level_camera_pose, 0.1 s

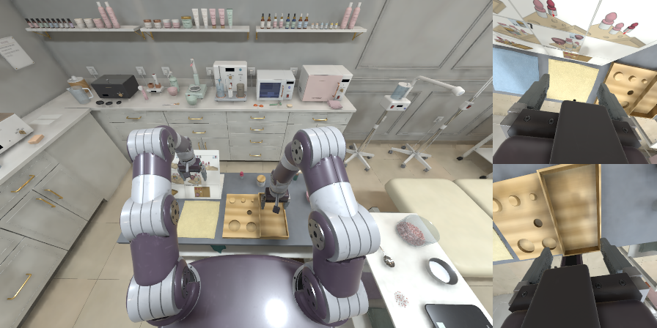R 129 711 371, 0 100 0, 100 0 0, 94. L -263 673 508, 0 100 0, 100 0 0, 94. Base. Head 0 48. Camera 878, 0 75 67, 100 0 0
R532678343500600500600500500094 L434668377500600500600500500094 B500500500 E500500

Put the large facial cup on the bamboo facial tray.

R532683343500600500600500500094
